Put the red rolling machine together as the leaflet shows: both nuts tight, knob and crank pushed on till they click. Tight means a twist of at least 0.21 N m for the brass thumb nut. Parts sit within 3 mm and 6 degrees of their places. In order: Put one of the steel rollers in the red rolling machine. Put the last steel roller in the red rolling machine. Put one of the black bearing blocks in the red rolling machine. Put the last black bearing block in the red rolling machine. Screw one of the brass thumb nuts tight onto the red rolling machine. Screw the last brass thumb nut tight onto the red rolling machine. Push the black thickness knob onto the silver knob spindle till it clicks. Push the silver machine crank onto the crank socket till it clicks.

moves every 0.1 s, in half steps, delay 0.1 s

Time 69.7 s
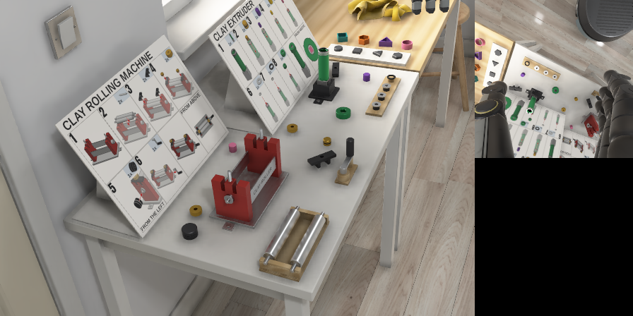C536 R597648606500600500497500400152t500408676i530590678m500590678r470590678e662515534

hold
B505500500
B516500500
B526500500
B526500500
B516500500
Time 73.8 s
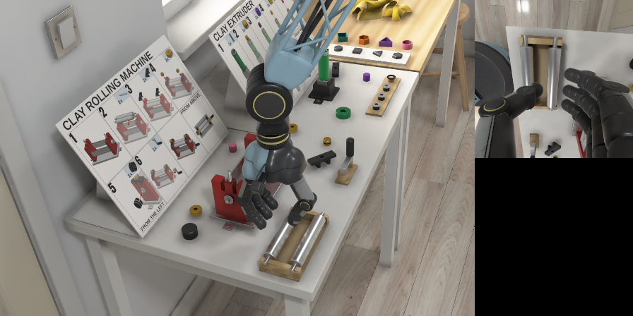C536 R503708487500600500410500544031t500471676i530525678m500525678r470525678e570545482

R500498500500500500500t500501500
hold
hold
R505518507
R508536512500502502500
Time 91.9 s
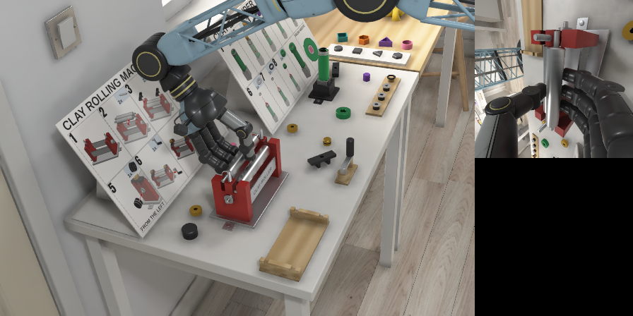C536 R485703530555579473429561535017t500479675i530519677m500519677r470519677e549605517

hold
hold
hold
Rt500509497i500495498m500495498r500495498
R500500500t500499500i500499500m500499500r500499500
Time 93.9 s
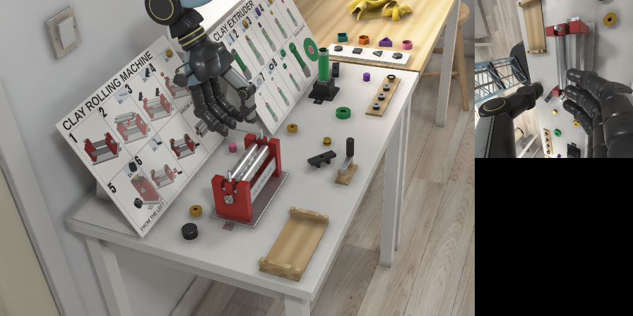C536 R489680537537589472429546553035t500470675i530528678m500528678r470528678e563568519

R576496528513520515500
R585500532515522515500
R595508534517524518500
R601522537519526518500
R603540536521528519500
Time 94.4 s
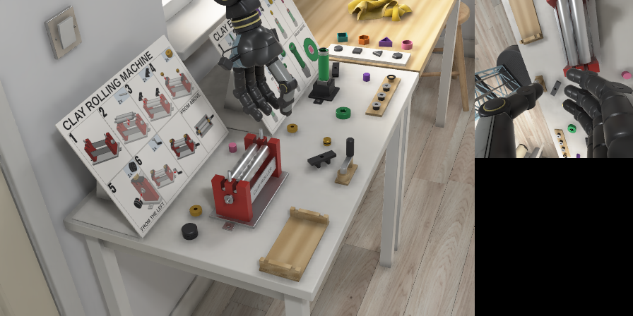C536 R511681545519596479436528571035t500470675i530528678m500528678r470528678e581543517

R595566534523530517500
R579586524525528515500
R554604517524526513500
R531602508520520510500
R513582505511512506500
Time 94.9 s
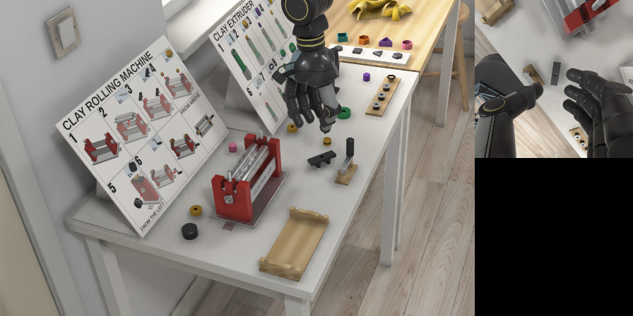C536 R531702552502600496454504589035t500470675i530528678m500528678r470528678e583540515

R502554500505504503500
R500526500
hold
hold
hold
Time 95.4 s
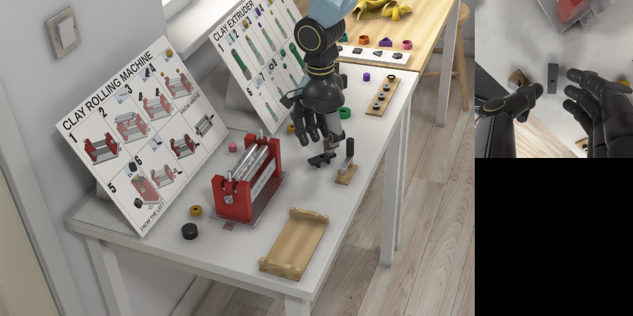C536 R532712552500600500457500590035t500470675i530528678m500528678r470528678e580544516

R499526496
R499550494
R501556496
R500540498
R500520498
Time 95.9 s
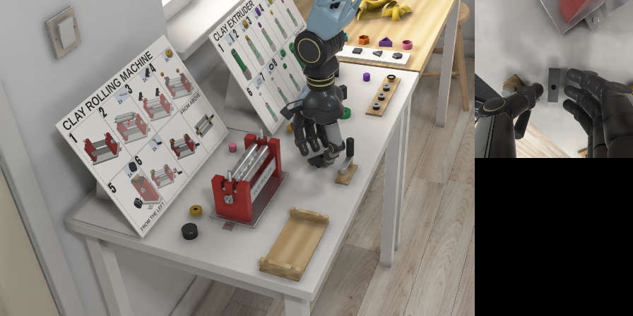C536 R532720552501600500457500590035t500470675i530528678m500528678r470528678e576549518

R500508500
hold
Rm500499500r500499500
Rt500504500i500496500m500495500r500496500
Rt500507500i500492500m500492500r500492500
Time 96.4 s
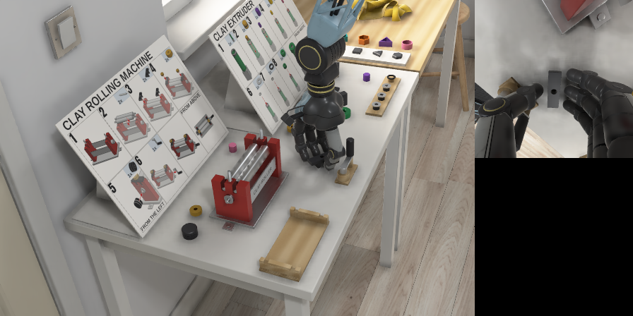C536 R532722552500600500457500590034t500470675i530528678m500527678r470528678e575551519

Rt500510500i500490500m500490500r500490500
Rt500510500i500490500m500494500r500490500
Rt500504499i500499500m500498500r500498500
Rt500510496i500496498m500494498r500496498
Rt500517492i500492496m500490496r500492496
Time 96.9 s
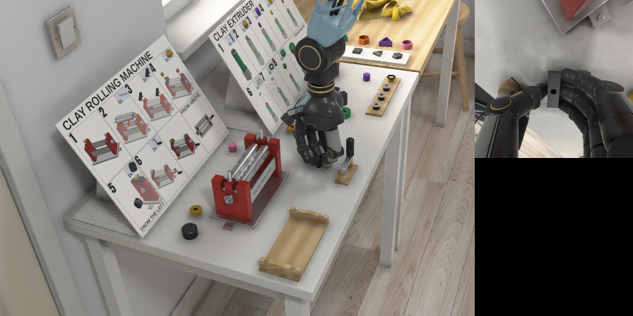C536 R532722552500600500457500590017t500479676i530519678m500519678r470519678e575551519

Rt500518492i500490496m500489496r500491496
Ri500490497m500489496r500490497
hold
hold
hold
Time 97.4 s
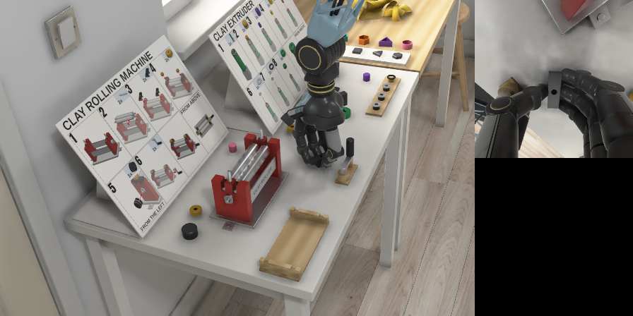C536 R532722552500600500457500590015t500480674i530518677m500518677r470518677e575551519

hold
R500498498
R500492498
R500482500
R500470500
R500462500
R500472500
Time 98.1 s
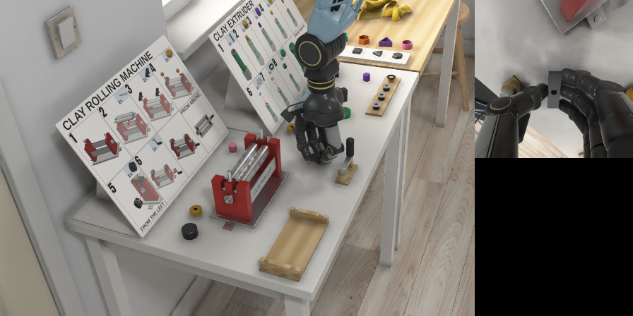C536 R532718552500600500457500590015t500480674i530518677m500518677r470518677e577547517

hold
R500500500
hold
hold
hold
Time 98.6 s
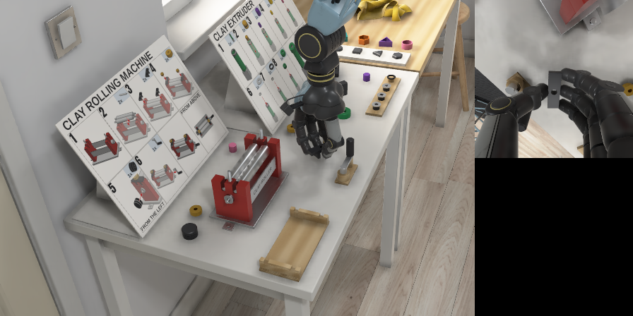C536 R532715552500600500457500590015t500480674i530518677m500518677r470518677e578546517

R496478499500506500500
R488452498500516500500
R466426495502534500500
R445416491504552501500e505470436
R425414487504562501500e497480426
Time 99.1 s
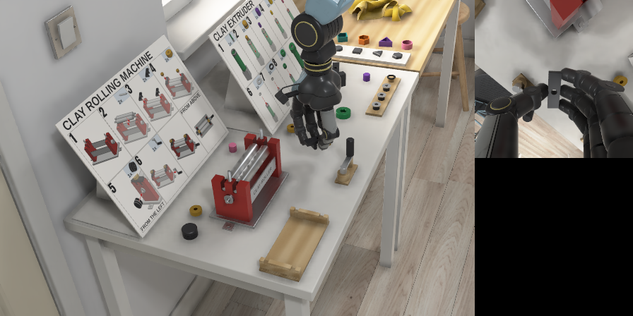C536 R529707551500600501469499595015t500480674i530518677m500518677r470518677e580541511

R417418485504566501500
R407426485504566499500
R408436483504562499500
R417462485502550498500
R433490490502538500500
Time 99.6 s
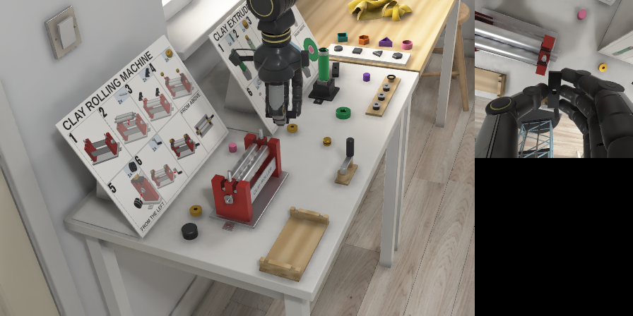C536 R507686548501600504526496597015t500480674i530518677m500518677r470518677e576541492

R458518495502522500500
R482532496502510500500
R496524499
hold
R500500500
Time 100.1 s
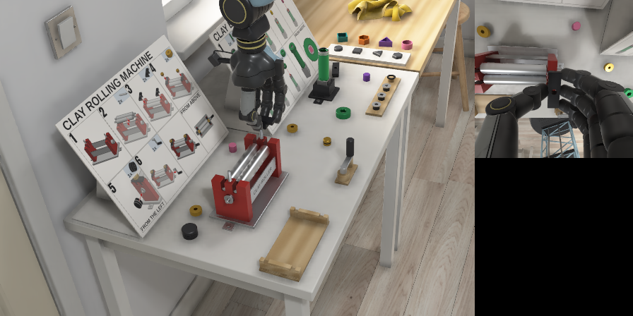C536 R497689546502600505544495590015t500480674i530518677m500518677r470518677e569548489

hold
R500502500
R500508500
R500514498498500500500
R501516496
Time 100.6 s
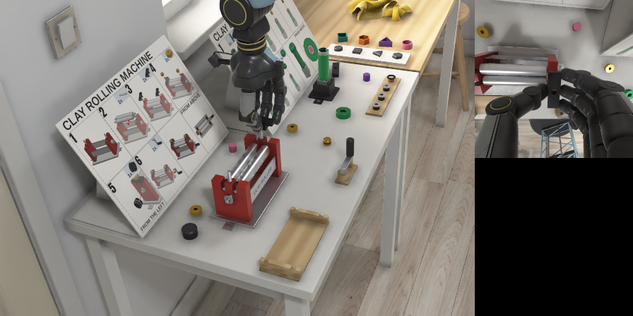C536 R497690546502600505544495590015t500480674i530518677m500518677r470518677e568549489

R500516498
R500512498
R500510500
R502508498
R504508499
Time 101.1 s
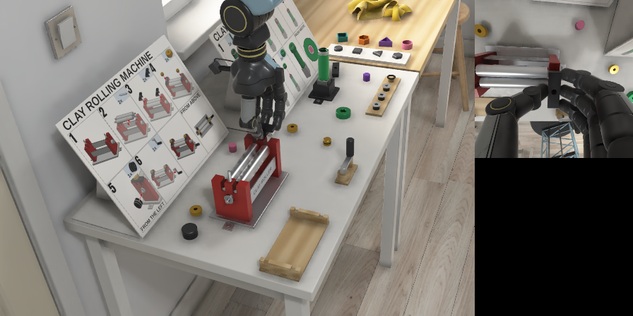C536 R497694546502600504544495590015t500480674i530518677m500518677r470518677e567550489

R502508498
R502508500
hold
hold
hold
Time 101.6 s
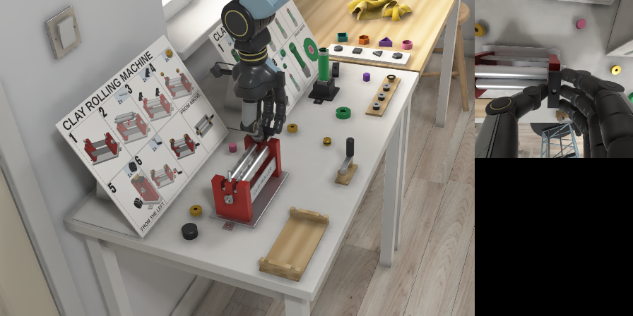C536 R498695546502600504544495590015t500480674i530518677m500518677r470518677e567551490

R500508500
R500518500
R500524500t500516494m500489496r500490496
R500522500
hold
hold
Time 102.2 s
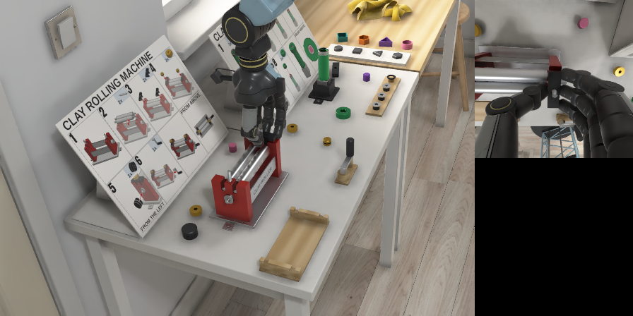C536 R497699546502600504544495590014t500480674i530518677m500518677r470518677e565553490

hold
R502506498t500512495i500493497m500492497r500493497
R502508498t500504499i500497499m500497499r500497499
Rt500499500i500501500m500501500r500501500
hold
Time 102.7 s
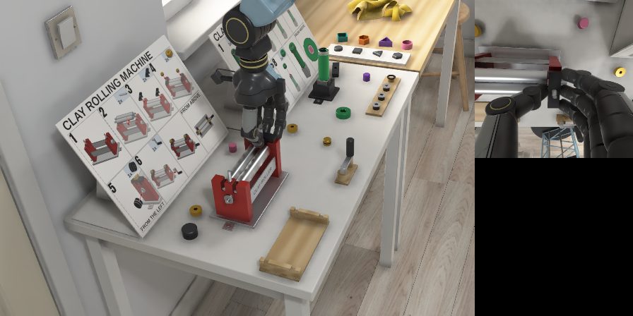C536 R498699546502600504544496590016t500480674i530519678m500519678r470519677e565553491

Rt500499500
R502502498
R502482498t500497501i500501500m500501500r500501500
R504452503t500492501i500506500m500507500r500507500
R510418518500506500500t500489501i500508500m500509500r500509500
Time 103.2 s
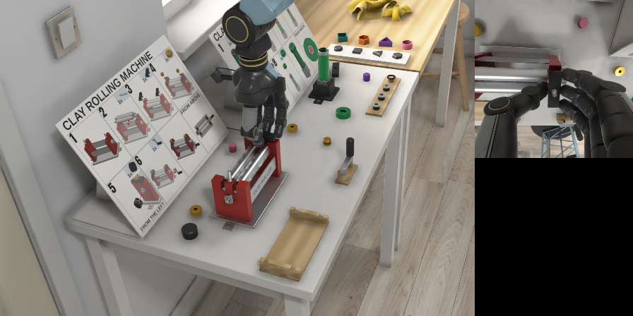C536 R498695546502600504544496590022t500477675i530522678m500522678r470522678e567551490

R518402541500514500500t500492501m500506500r500506500
R533412568498522500500t500497501
R545432589498530500500
R552456605498534500500
R555474611498534500500
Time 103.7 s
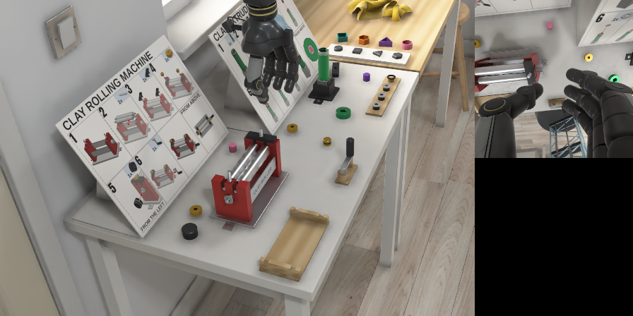C536 R507676564502600503562497578034t500470676i530528678m500528678r470527678e575542496

R556486614500534500500
R558494614500534500500
R558502614500536500500
R558508614500536502500
R556512614500534502500
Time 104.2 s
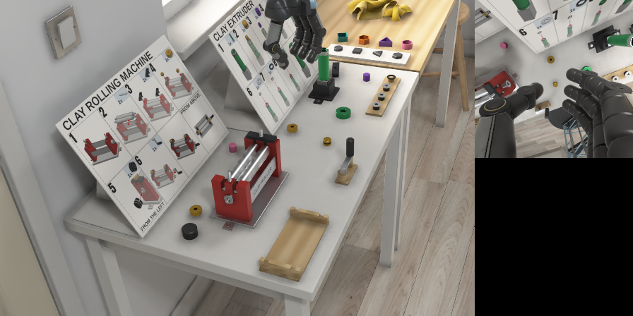C536 R521674591503600501582497557034t500470676i530528678m500528678r470528678e576544507

R559512612500534502500
R557518612500534500500
R557522612500534500500
R557528612502534502500
R557532610502534502500
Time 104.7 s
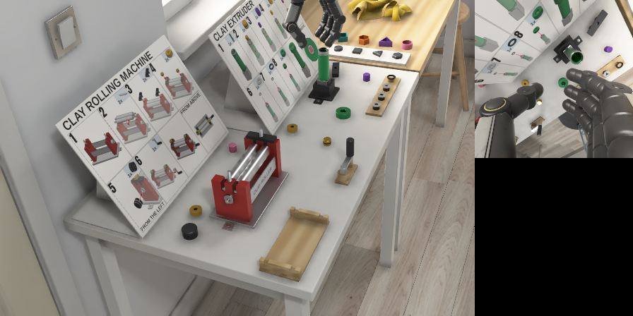C536 R538680623502600499597499526034t500470676i530528678m500528678r470528678e577556530

R555538607502534502500
R552548605502534502500
R551560598502534502500
R545572589502534502500
R536588571502528500500
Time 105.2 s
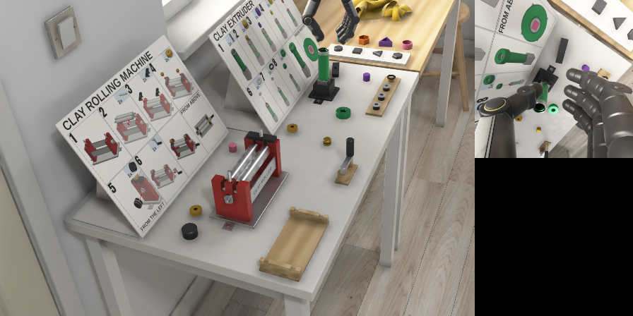C536 R551691648501600499600499498034t500470676i530528678m500528678r470528678e578569546

R526598550502520500500
R513586527502510502500
R504560509502504502500
R498530500
R498510498
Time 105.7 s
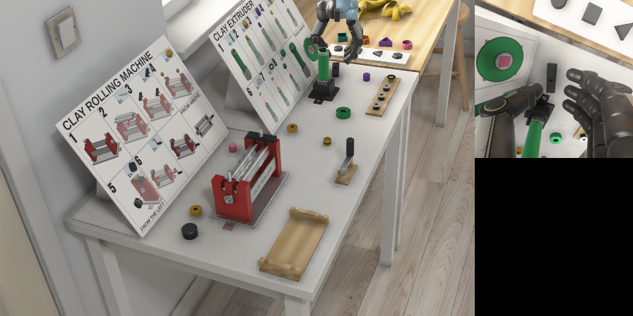C536 R555711657500600499599500485034t500470676i530528678m500528678r470528678e579586559

hold
hold
hold
hold
R496524497
R493548496502500498500
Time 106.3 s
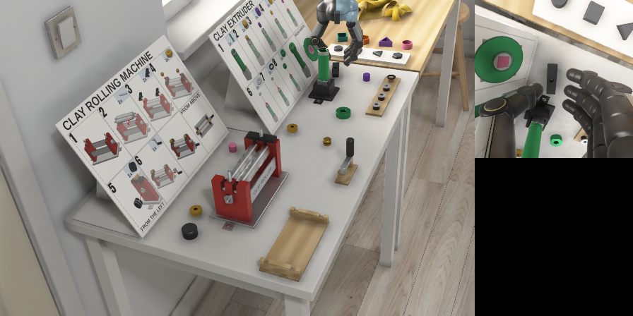C536 R555712657500600499599500485034t500470676i530528678m500528678r470528678e579586559

R495556497
R496542499
R502522498
hold
R500498500
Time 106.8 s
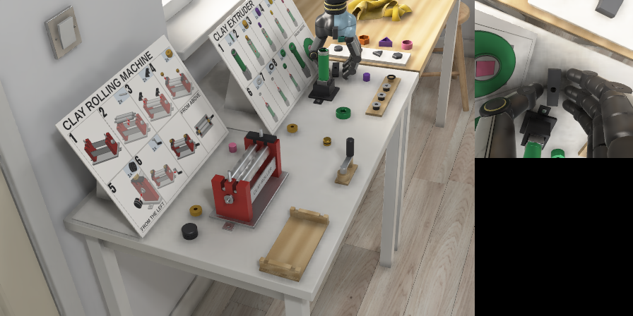C536 R554723656500600500599500485034t500470676i530528678m500528678r470528678e578593560

Rt500502500i500499500m500499500r500499500
Rt500505500i500496500m500495500r500496500
Rt500508500i500492500m500492500r500492500
Rt500511500i500490500m500490500r500490500
Rt500505500i500490500m500495500r500491500
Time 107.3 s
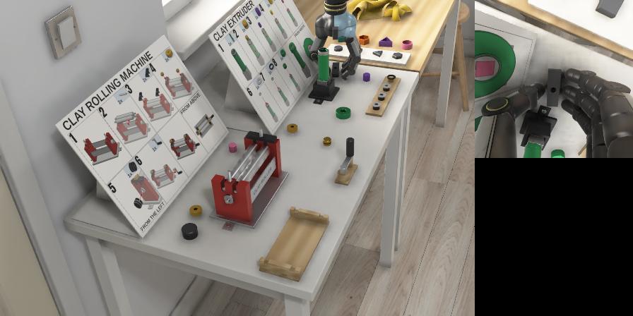C536 R554723656500600500599500485026t500474676i530525678m500524678r470524678e578593560

Rt500505500i500496500m500495500r500496500
Rt500504498i500500499m500498499r500499499
Rt500513495i500497498m500495498r500496498
Rt500520492i500492497m500491497r500492497
Rt500521491i500489496m500489496r500490496
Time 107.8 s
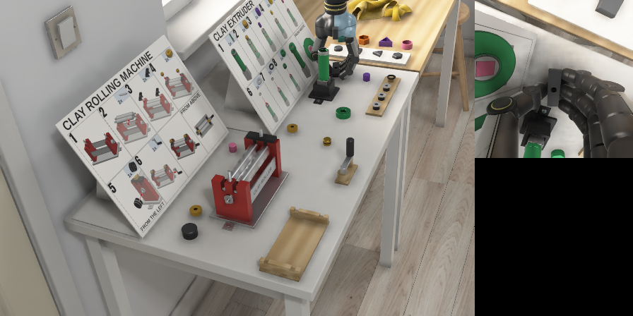C536 R554723656500600500599500485016t500479676i530519678m500519678r470519678e578593560

Rm500488496r500489496
hold
R500498500
R500492500
R500482500
R500468500
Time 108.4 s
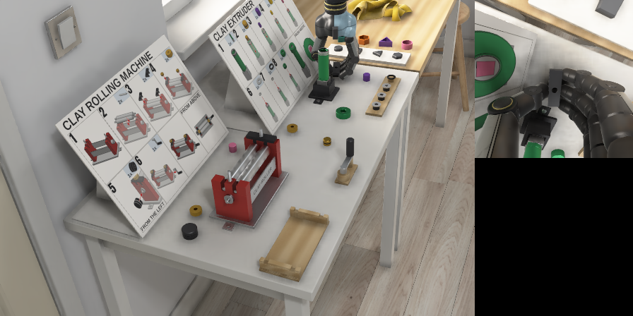C536 R554722657500600500599500485014t500481675i530519678m500519678r470519678e578592560

R500460498
R500472498
hold
hold
hold
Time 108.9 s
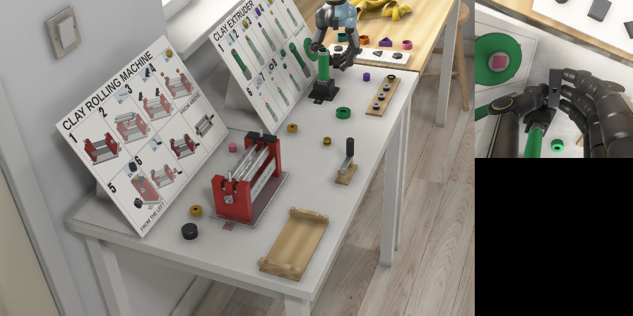C536 R554716656500600500599500485014t500481675i530519678m500519678r470519678e578588559

hold
R500470498500498500500
R499438496500492500500
R493400486500472500500
R487382475500448500500
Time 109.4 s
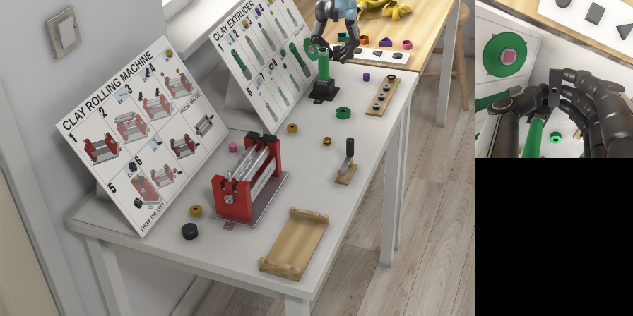C536 R554707656500600501599500489014t500481675i530519678m500519678r470519678e579584557

R480376457498426498500
R473380441498410498500
R463398423500402498500
R455412409500400498500
R448430395498400498500
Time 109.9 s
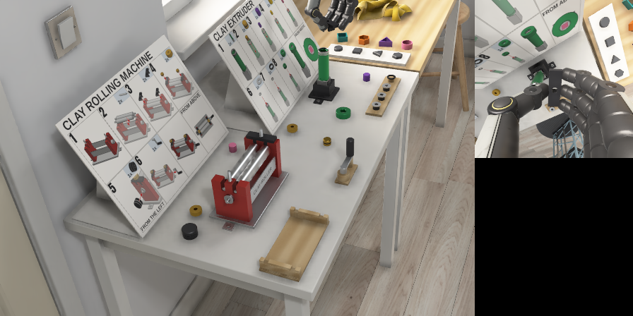C536 R545676639500600502574499567014t500481675i530519678m500519678r470519678e586555542

R443446388498400498500
R443464382500402498500
R441474380500402498500
R441486380500402498500
R439494379500402498500
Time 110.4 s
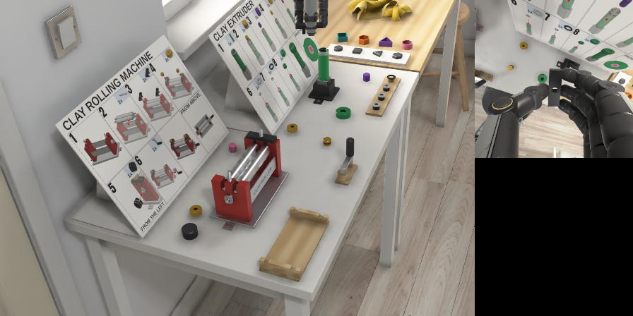C536 R530667608499600503493497600014t500481675i530519678m500519678r470519678e591539527

R440500377500402500500
R440506377498400500500
R441512382500402500500
R441514382500402500500
R440514377500402500500
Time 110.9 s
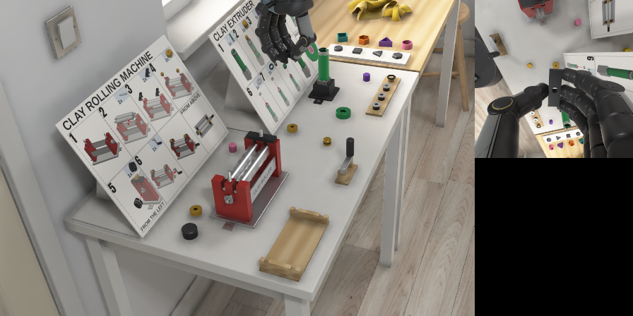C536 R514669576497600502417496555014t500481675i530519678m500519678r470519678e593533519

R439516379498402500500
R439520381498402502500
R441520382500402502500
R443520380500402502500
R441522380498402502500
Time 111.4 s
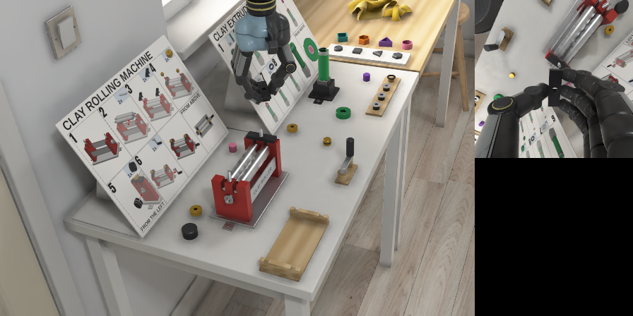C536 R498673545496600499405496468014t500481675i530519678m500519678r470519678e589535516

R440528384498404500500
R440530384498408502500t500518492m500487495r500488496
R442538384498426502500
R448544395500448502500
R464548427500470502500
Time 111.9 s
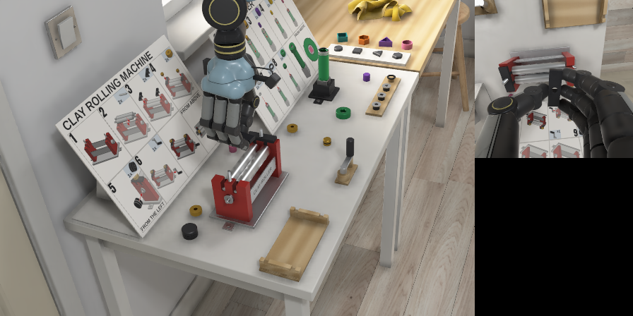C536 R482682515498600496451495413014t500481675i530519678m500519678r470518678e577546514

R482544459
R494526489
hold
R500500500500500500500
hold
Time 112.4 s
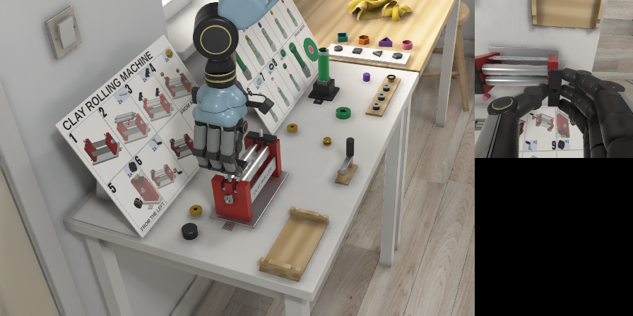C536 R480688510497600495455495411014t500481675i530519678m500519678r470518678e574550513

hold
R497508504
R495516505
R493522505500498498500
R495520505
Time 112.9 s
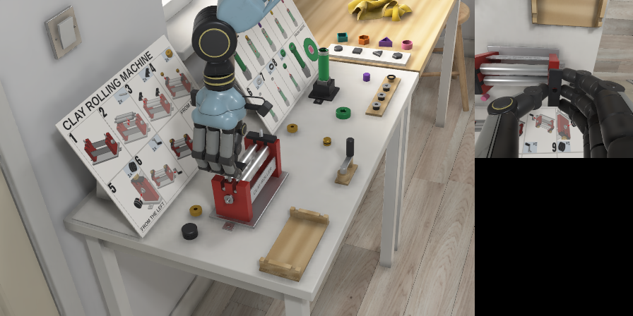C536 R479691510498600495455495411014t500481675i530519678m500519678r470518678e572551513

R497514504
R498510502
R498506500
R498506500
R498508502
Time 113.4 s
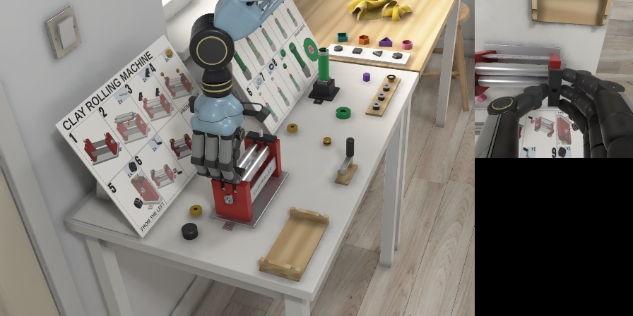C536 R478694511499600496456495410014t500481675i530519678m500519678r470518678e570554514

R500508502
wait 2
R500500500
hold
R500502500
R500508500
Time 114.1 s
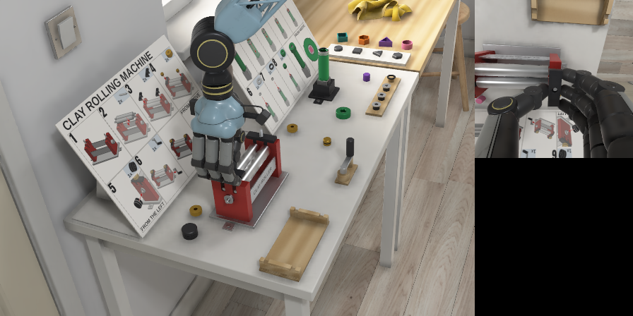C536 R478695511498600496456495410014t500481675i530519677m500519678r470518678e570555514

R500518500
R500522500
R500522500
hold
Rt500519492m500489496r500489496
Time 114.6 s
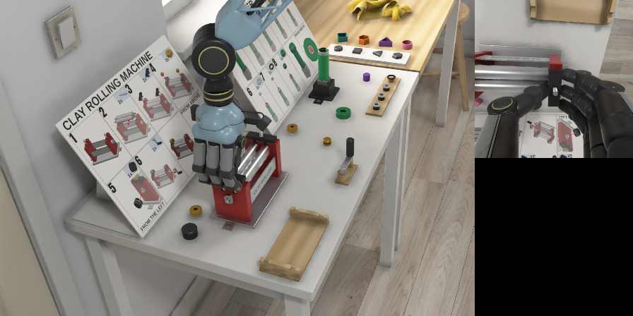C536 R478699511498600496456495410014t500481675i530519677m500519678r470518678e568557514

hold
R500510500498500500500
Rt500515494i500492497m500491497r500492497
R500512500t500505498i500497499m500497499r500497499
Rt500499500i500501500m500501500r500501500
hold
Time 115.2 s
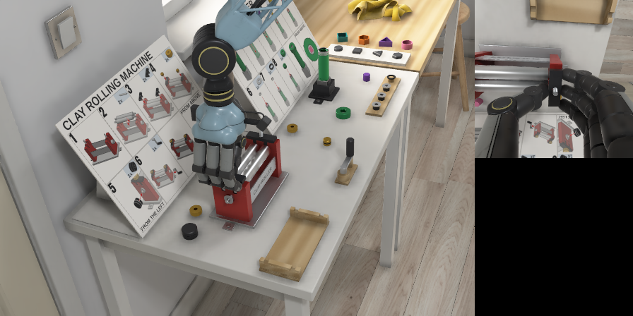C536 R478699511498600496456496410016t500481675i530520678m500520678r470520678e568557514

Rt500499501
R500512500t500498501i500501500m500500499r500500499
R500508500t500496501i500502500m500502500r500502500
R500496500t500490502i500507500m500506500r500506500
R500480500t500487502i500507500m500507500r500507500
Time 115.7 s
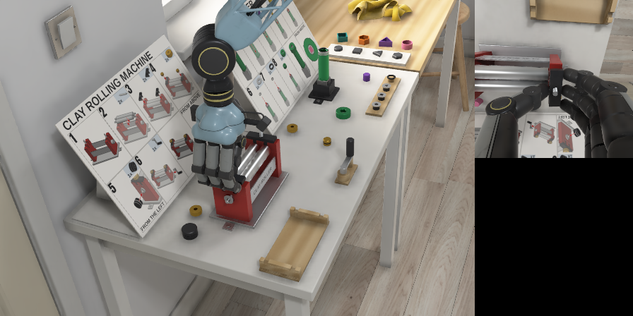C536 R478699511499600496456496410022t500478675i530524678m500523678r470523678e568557514

R500468500t500488501i500504500m500505500r500505500
R500466500t500496500m500502500r500502500
R500480500
hold
hold
